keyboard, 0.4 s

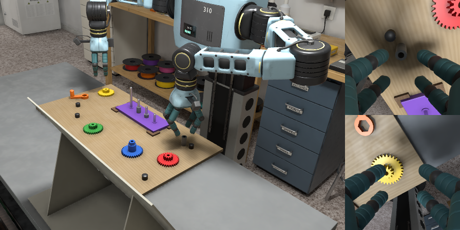R -252 509 1247, 0 100 0, -16 0 99, 37, tips 19 -26 131, 19 26 131, -19 26 131, -19 -27 131. L 56 539 893, 0 100 0, -94 0 -34, 31, tips 19 24 131, 19 -23 131, -19 -23 131, -19 24 131. Base. Camera 608, 2 49 87, 100 -4 0

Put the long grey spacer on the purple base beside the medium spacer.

R> x1 L> a1 f15 w12
